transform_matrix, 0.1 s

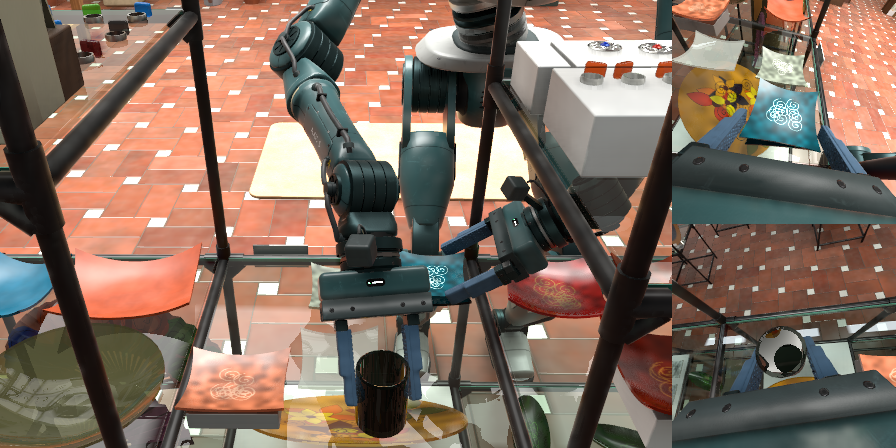R 689 -256 73, 67 9 -74, 13 -99 0, 53. L 434 -144 34, -6 -81 -58, -100 8 0, 100. Camera 1114 -291 538, -85 -2 -53, -2 100 -1
right matrix: 0.730 0.127 0.672 0.689 0.092 -0.992 0.088 -0.256 0.678 -0.003 -0.735 0.073; gripper: 0.053
left matrix: -0.044 -0.997 -0.063 0.434 -0.578 0.077 -0.812 -0.144 0.815 0.001 -0.580 0.034; gripper: 0.100

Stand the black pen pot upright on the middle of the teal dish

right matrix: 0.730 0.134 0.670 0.687 0.096 -0.991 0.093 -0.256 0.676 -0.004 -0.737 0.077; gripper: 0.047
left matrix: -0.044 -0.997 -0.062 0.434 -0.579 0.077 -0.811 -0.144 0.814 0.000 -0.581 0.034; gripper: 0.094
